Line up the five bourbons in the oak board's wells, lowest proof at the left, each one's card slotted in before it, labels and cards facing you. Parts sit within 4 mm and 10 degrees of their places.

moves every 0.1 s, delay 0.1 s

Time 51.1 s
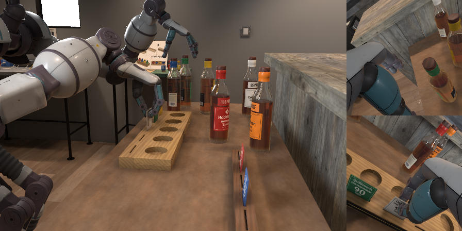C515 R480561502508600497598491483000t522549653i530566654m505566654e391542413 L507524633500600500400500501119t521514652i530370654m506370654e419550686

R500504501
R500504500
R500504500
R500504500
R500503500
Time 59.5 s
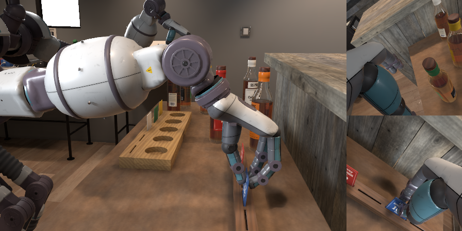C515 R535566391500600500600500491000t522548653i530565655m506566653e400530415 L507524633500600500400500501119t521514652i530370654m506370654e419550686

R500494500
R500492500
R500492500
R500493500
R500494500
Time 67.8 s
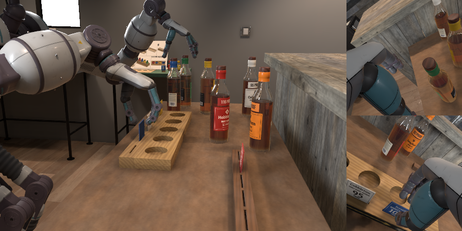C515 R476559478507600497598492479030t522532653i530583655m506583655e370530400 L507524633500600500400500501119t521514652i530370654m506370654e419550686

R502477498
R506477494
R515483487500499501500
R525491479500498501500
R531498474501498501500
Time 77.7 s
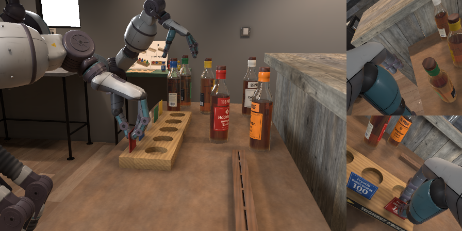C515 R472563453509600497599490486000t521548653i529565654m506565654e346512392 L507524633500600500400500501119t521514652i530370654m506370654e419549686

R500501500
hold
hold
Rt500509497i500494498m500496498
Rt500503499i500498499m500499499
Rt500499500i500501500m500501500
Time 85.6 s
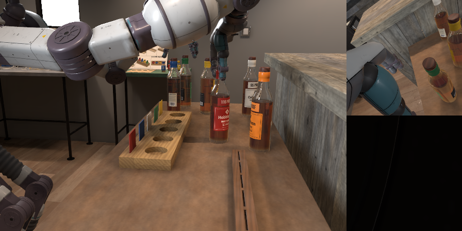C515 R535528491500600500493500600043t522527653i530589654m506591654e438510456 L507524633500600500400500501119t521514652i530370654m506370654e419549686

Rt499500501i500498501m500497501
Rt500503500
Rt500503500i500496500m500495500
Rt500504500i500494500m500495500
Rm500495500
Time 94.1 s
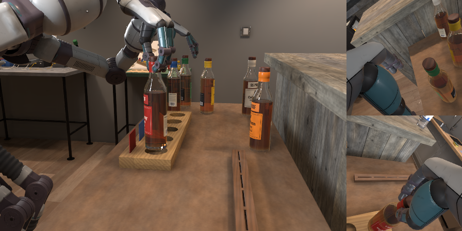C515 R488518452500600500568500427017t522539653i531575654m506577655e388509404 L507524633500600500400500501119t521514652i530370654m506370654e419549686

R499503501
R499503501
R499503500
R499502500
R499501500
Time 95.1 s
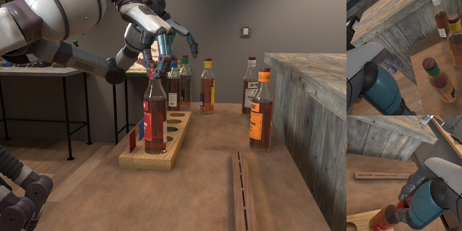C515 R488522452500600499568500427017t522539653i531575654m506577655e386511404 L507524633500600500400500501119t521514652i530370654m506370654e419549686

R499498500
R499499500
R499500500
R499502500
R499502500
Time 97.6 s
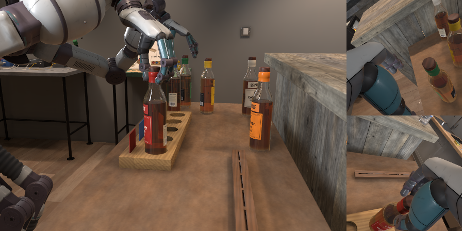C515 R488525451500600499568500427048t521524653i530592655m506591655e385512403 L507524633500600500400500501119t521514652i530370654m506370654e419549686

hold
Ri500501500
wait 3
R500497500
R500494500
R500489500
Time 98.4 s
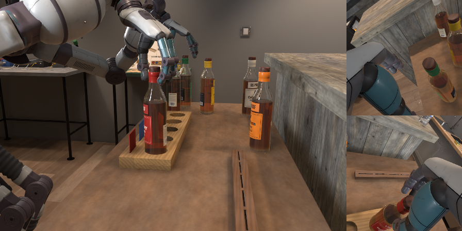C515 R488525451500600499568500427060t521518653i530598655m506598655e386511403 L507524633500600500400500501119t521514652i530370654m506370654e419549686

R500484500e503492501
R500479500
R499474500
R497470499500499500500
R494469497500496499500e497485498
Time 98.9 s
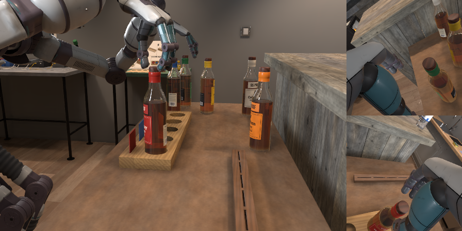C515 R488515452500600500568500427060t521518653i530598655m506598655e388508404 L507524633500600500400500501119t521514652i530370654m506370654e419549686

R486481493499491498500e477484488
R477494488499487497500
R472502485499484497500
R471505485499484497500
R473505486499484497500
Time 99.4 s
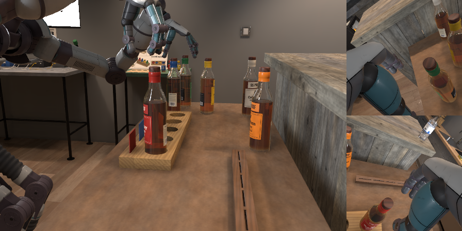C515 R479507447504600498580496440060t521518653i530598655m506598655e375503398 L507524633500600500400500501119t521514652i530370654m506370654e419549686

R473505487499484497500
R473504487499484496500
R472505486499484496500
R473506487499483496500
R475510488499483496500
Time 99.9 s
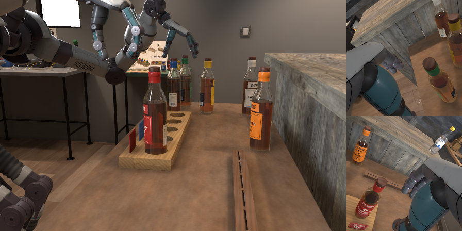C515 R465510440511599496593488466060t521518653i530598655m506598655e345501391 L507524633500600500400500501119t521514652i530370654m506370654e419549686

R478516491500484495500e439490501
R480522493501485494500
R481526493502485493500
R482526493502485493500e447491508
R483526494501486494500
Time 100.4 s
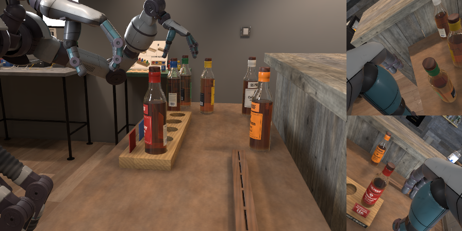C515 R454519436521598499598479495060t521518653i530598655m506598655e314495392 L507524633500600500400500501119t521514652i530370654m506370654e420550686

R485524495501487494500
R486522495501489495500
R488518495501490496500
R491515496501492497500
R493512497501494497500
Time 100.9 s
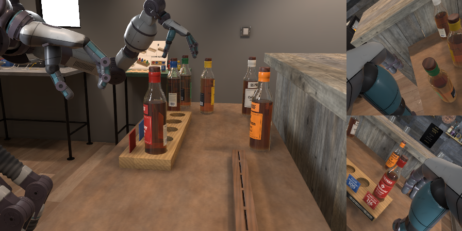C515 R447530433530595505594469516060t521518653i530598655m506598655e296492397 L507524633500600500400500501119t521514652i530370654m506370654e419549686

R495508497501495498500
R496504498500497499500
R498502499
R500501500
hold
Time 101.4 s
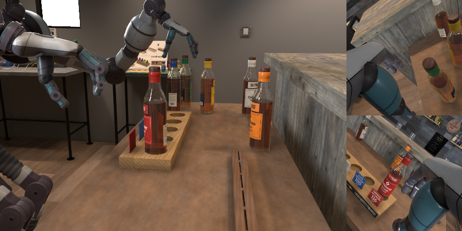C515 R444534432533594508591466523060t521518653i530598655m506598655e292492398 L507524633500600500400500501119t521514652i530370654m506370654e419549686

hold
hold
hold
L500497500500501500500i500501500m500501500e501497503
L500494500t500499501m500502500e500491508
L500490500500502500500t500496501i500502501e499483512
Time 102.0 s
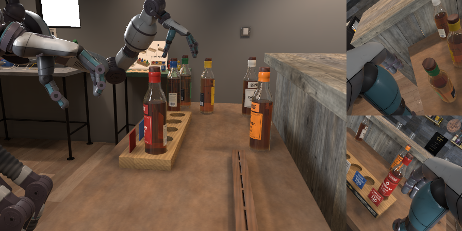C515 R444534432533594508591466523060t521518653i530598655m506598655e292493398 L507523633500600500400500502119t521514652i530371654m506370654e419549687

L500485500500504500500t500487503i500508502m500505500e498477514
L499480500500505500500t500496501i500504501m500503500e499474514
L500477500499506500500t500496501i500504501m500501500e500472513
L500475497499508500500t500487503i500509502m500504501e500471512
L499475495499511500500t500501500i500501500m500503500e500473510
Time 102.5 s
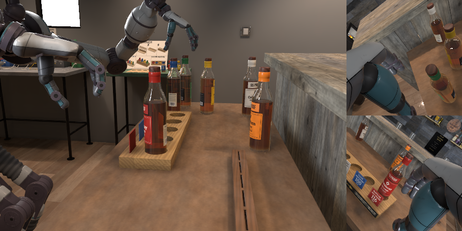C515 R444534432533594508591466523060t521518653i530598655m506598655e292493398 L507514633500600500401500510110t521506654i530377655m506374654e419536693

L498483491499514500500t500501499i500501499m500505500
L498493487499516500500m500504499
L498499483499516500500i500501499m500505500
L498500482500517500500t500498499i500503499m500505500
L498501481500518500500t500496500i500504500m500505500
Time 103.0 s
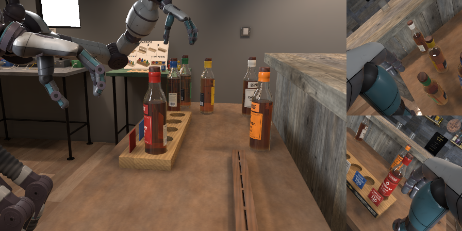C515 R444534432533594508591466523060t521518653i530598655m506598655e292493398 L506508625500600500408500540102t521504653i530382655m506382654e421530693

L498500482499517500500t500496500i500505500m500505500
L498501482499517500500t500495500i500504500
L497500482500518500500i500505500m500503500
L497500482500518500500t500496500i500503500m500502500
L497499482500517500500t500495500i500504500m500503500
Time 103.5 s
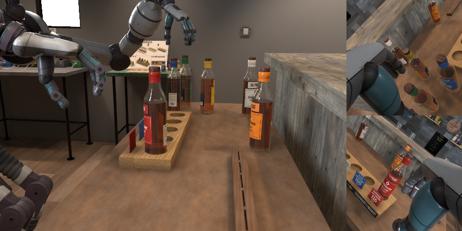C515 R444534432533594508591466523060t521518653i530598655m506598655e292493398 L504508617500600500424500565090t522498653i530388655m506387654e425531689

L497500482500517501500t500482500i500512500m500507499
L497500483499517501500t500499500i500503500m500503500
L497501482499517500500t500499500m500502500
L497501482500517500500t500503500i500498500m500501501
L497501482500517500500t500497500i500503500m500501500e510496488
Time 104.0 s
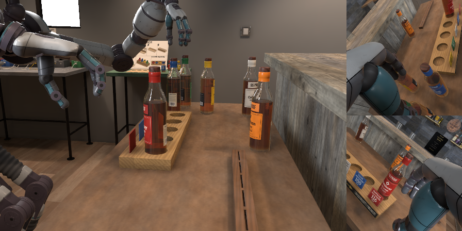C515 R444534432533594508591466523060t521518653i530598655m506598655e292493398 L503508607500600500448500586078t521491654i530393655m506392654e429531682

L498501482500518500500t500488500i500510500m500504500e508491492
L498501482500518501500t500499500i500502500m500503500
L497499482500517501500t500498500i500502500e508490490
L497500481500517500500t500502500i500498500m500503500
L497499483500517500500i500502500m500502500e508488492
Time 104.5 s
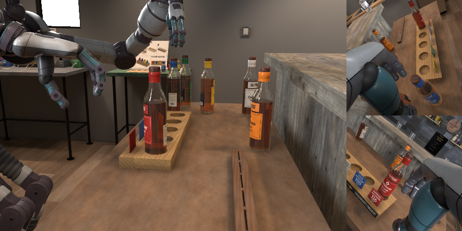C515 R444534432533594508591466523060t521518653i530598655m506598655e292493398 L501508597500600500479500598069t521486654i530398655m506396654e434528676

L497500482500517500500t500501500i500501500m500501500e507484494
L497500484500516500500t500493500i500506500m500502500e506483495
L497500485499515500500t500500499i500501500
L498503486499513501500t500497500i500502500m500504500e507495488
L499508489500510501500t500495499i500504499e504494495
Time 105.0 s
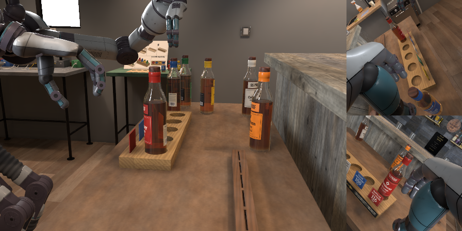C515 R444534432533594508591466523060t521518653i530598655m506598655e292493398 L499508589500600500509500600062t522483653i530402655m506399654e438521672

L499514492500508500500t500499500i500501500m500501500e500495502
L500517497t500497500i500502500m500501500
L500514499t500502500i500498500
L500513500500500500500
L500509499i500498500
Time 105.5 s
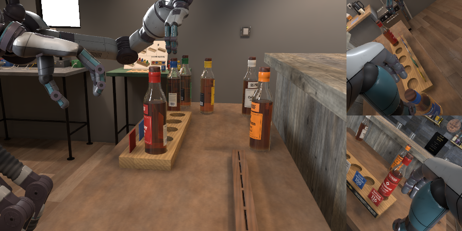C515 R444534432533594508591466523060t521518653i530598655m506598655e292493398 L499515586500600500518500598058t522481653i530403654m506401655e438521671

hold
hold
hold
hold
L500503501
L500506500
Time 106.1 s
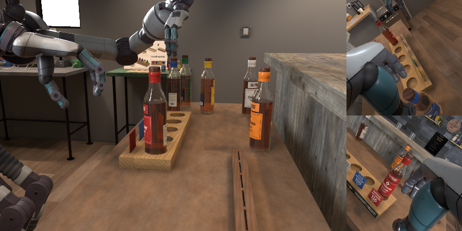C515 R444534432533594508591466523060t521518653i530598655m506598655e292493398 L499517585500600500518500598060t521482653i530402654m506401655e438522672

L501509500t500499500i500501500m500501500
L501512500t500498500i500502500m500502500e497504503
L500517500t500497500m500501500
L499519500t500490499i500506499m500503499
L500518500t500498500i500502500m500503500
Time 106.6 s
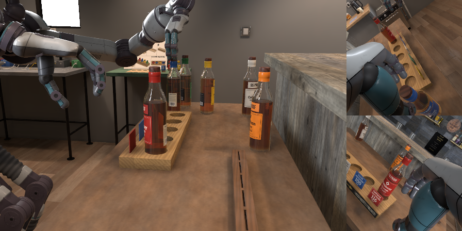C515 R444534432533594508591466523060t521518653i530598655m506598655e292493398 L499522585500600500518500598057t522481653i530403654m506403655e437525673

L501514500t500497500i500504500m500505500
L500510500t500502501i500499501m500500501
L500506500t500491499i500506499m500502499
L500503499t500501500i500501500m500501500
Lt500495500i500504500m500503500
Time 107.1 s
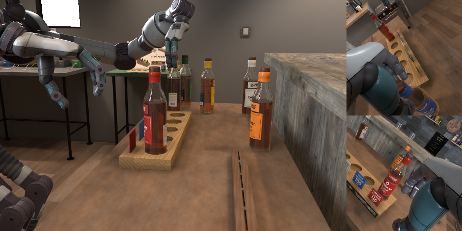C515 R444534432533594508591466523060t521518653i530598655m506598655e292493398 L499529586500600500518500598049t522476653i530407654m506406655e435529674

Lt500503501i500499501
Lt500500501i500501500m500501500
Lt500497500i500503500m500503500
Lt500494500i500505500m500505500
hold
Lt500495500i500505500m500505500
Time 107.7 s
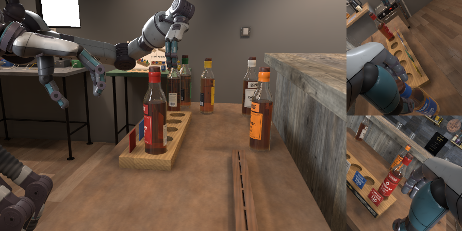C515 R444534432533594508591466523060t521518653i530598655m506598655e292493398 L499529585500600500518500598039t522471654i530412655m506411654e435529673

Lt500495500i500505500m500505500
Lt500495500i500505500m500505500
Lt500496500i500505500m500505500
Lt500495500i500505500m500505500
Lt499500500i500505500m500505500
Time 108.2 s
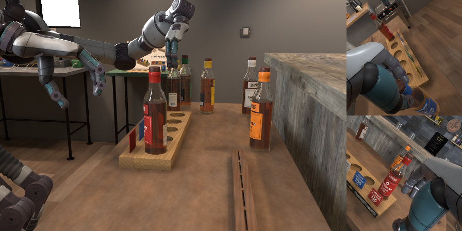C515 R444534432533594508591466523060t521518653i530598655m506598655e292493398 L499529585500600500518500598025t522464654i530419655m506419654e435529673

Li500501500m500505500
Lt500498499i500502499m500500499
Lt501484495i500509497m500503498
Lt503473492i500515495m500506497
L500500501t503473492i500516495m500508498
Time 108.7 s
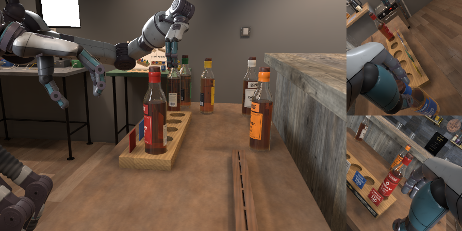C515 R444534432533594508591466523060t521518653i530598655m506598655e292493398 L499529585500600500518500598020t522463653i530422654m506422654e435529673

Lt503475492i499516495m500508497
Li499517494
Lt503475491i499518494m500509496
Lt503473490i499519493
Lt503472489m501509496
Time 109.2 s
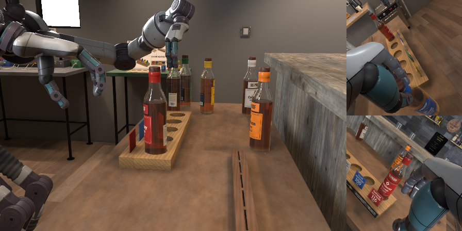C515 R444534432533594508591466523060t521518653i530598655m506598655e292493398 L499529585500600500518500598017t522460653i530423654m505423654e435529674

L500498500t503471489i499520493
L500496500m501510496
L500492500t504469488i500522492
L499488500t504467487i499523491m501511495
L499484500
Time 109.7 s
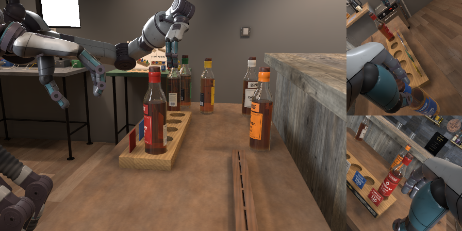C515 R445534432533594508591466523060t521518653i530598655m506598655e292493398 L499529585500600500518500598017t522460653i530423655m506423654e435529673

L500480499500499500500
L503479495500497500500
L507481490500495500500
L511486484500493500500e507489491
L513488480500491500500
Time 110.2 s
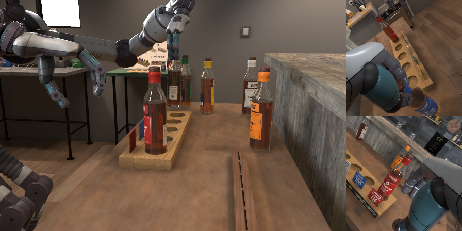C515 R444534432533594508591466523060t521518653i530598655m506598655e292493398 L501521584500600500514500599017t522460653i529423655m506423654e438524671

L515490477500489499500
L515488474500487499500
L511490470500486499500
L506492466500485499500
L499495461499484499500e505496488
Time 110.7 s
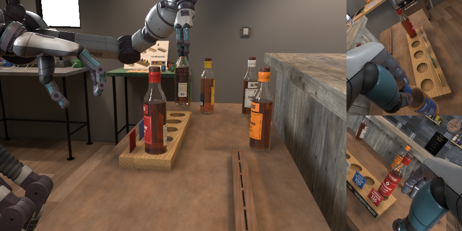C515 R445534432533594508591466523060t521518653i530598655m506598655e292493398 L508516571499600501493499600017t522460653i529423655m506423654e443519663

L495497458499483499500
L493497456499483499500
L493498455500483499500
L494498456500483499500
L494499457499483499500e507494480
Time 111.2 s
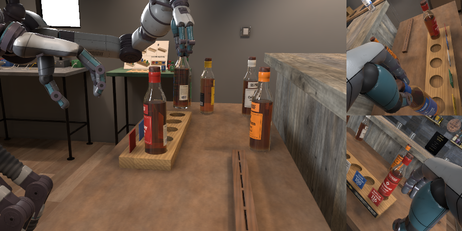C515 R445534432533594508591466523060t521518653i530598655m506598655e292493398 L507515549499600501464499593017t522460653i529423655m506423654e446517654

L492498457499483499500
L491497457500483499500
L491497456500483499500
L493497456500483499500
L493497456500483499500e507488467
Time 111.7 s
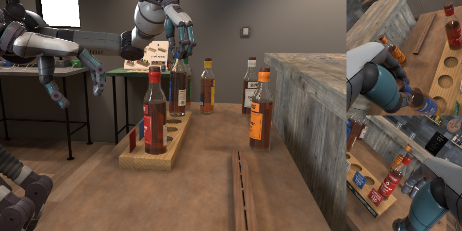C515 R445534432533594508591466523060t521518653i530598655m506598655e292493398 L503516526499600500437499577017t522460653i529423655m506423654e450514640

L493497457500483499500
L493496456500483499500
L493496456500483499500
L492497458500484498500e501487459
L492498461500485499500
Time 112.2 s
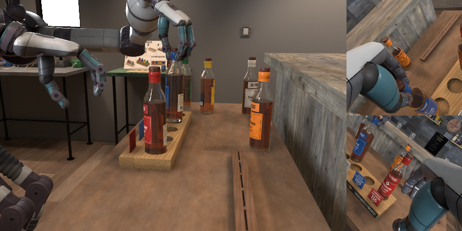C515 R445534432533594508591466523060t521518653i530598655m506598655e292493398 L499515500499600500414499551017t522460653i529423655m506423654e453506615

L491497465500486499500e498488463
L490497469500487499500e498481468
L489496473500488499500e497472476
L489496476500489499500e496469478
L490495478500491499500e494469481
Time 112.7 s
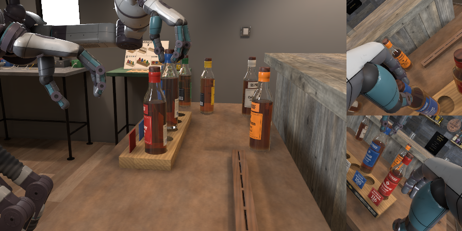C515 R445534432533594508591466523060t521518653i530598655m506598655e292493398 L495516484499600500405499531017t522460653i529423655m506423654e452499601

Re499498500 L490497480500492500500t503467487e494472482
L493499483500493500500e494474486
Re500504500 L494505487500495500500e495480489
Re500499500 L498502493499497499500e496482496
L499506499e499490501
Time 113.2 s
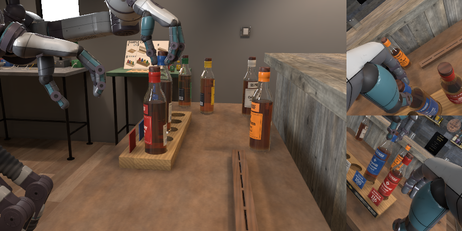C515 R445534432533594508591466523060t521518653i530598655m506598655e292493398 L491516474500600500401500517017t521460653i529423655m506423654e449485592

Re499501500 L499505501500500500500e499493502
L500502501e499492502
Re500506500
Le499495501
hold
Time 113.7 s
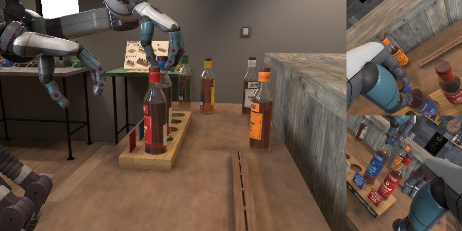C515 R445534432533594508591466523060t521518653i530598655m506598655e292492398 L491519474500600500401500516017t521460653i529423655m506423654e448481592

hold
hold
hold
hold
L499497501
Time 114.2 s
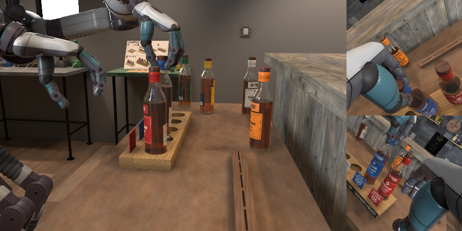C515 R445534432533594508591466523060t521518653i530598655m506598655e292493398 L491519474500600500401500516017t521460653i529423655m506423654e448481592

hold
hold
hold
L500498500e499494500
Le498489501
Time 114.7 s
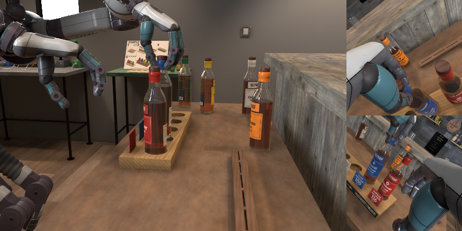C515 R445534432533594508591466523060t521518653i530598655m506598655e292493398 L491519474500600500401500516017t521460653i529423655m506423654e448481593

L499499500500500499500e497485500
L499500500501500499500
L499499500501500499500e498493499
L500498500
L500499501500500499500
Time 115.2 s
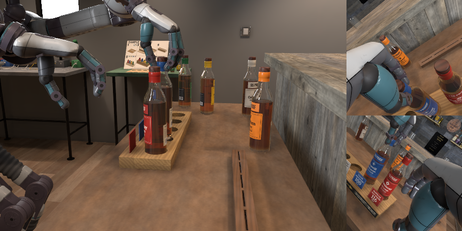C515 R445534432533594508591466523060t521518653i530598655m506598655e292493398 L491520474501600501401501516017t521460653i529423655m506423654e447476593

hold
L499498500
hold
L499498500501500500500
hold
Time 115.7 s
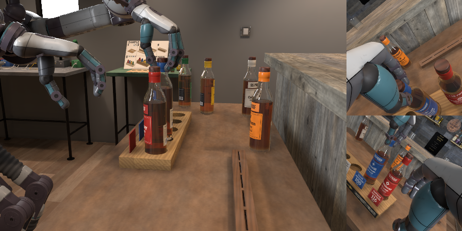C515 R445534432533594508591466523060t521518653i530598655m506598655e292493398 L491521474502600501401502516017t521460653i529423655m506423654e447476593

hold
hold
L499498500t502468487i500523491
L499500500
L499501500
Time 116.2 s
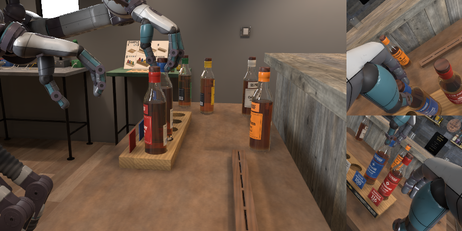C515 R445534432533594508591466523060t521518653i530598655m506598655e292493398 L491521474502600502401501516017t521460653i529423654m506423654e447476592

L500501501
L500501501
hold
L499499500
hold
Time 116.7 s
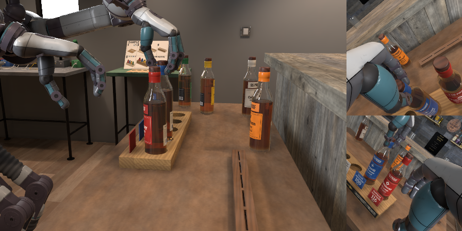C515 R445534432533594508591466523060t521518653i530598655m506598655e292493398 L491523474502600502401501516017t521460653i530423655m506422654e448477593

hold
hold
hold
L499498500
L499499500500499500500
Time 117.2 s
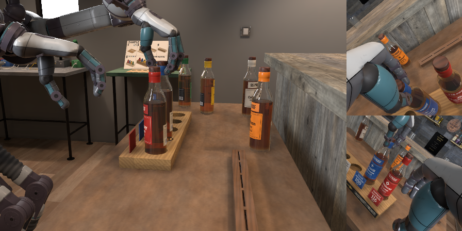C515 R445534432533594508591466523060t521518653i530598655m506598655e292493398 L491523474502600502401501516017t521460653i530423655m506422654e448477593

L499501500500498500500
L499502500500498500500
L499502500
L499501500
L500500500
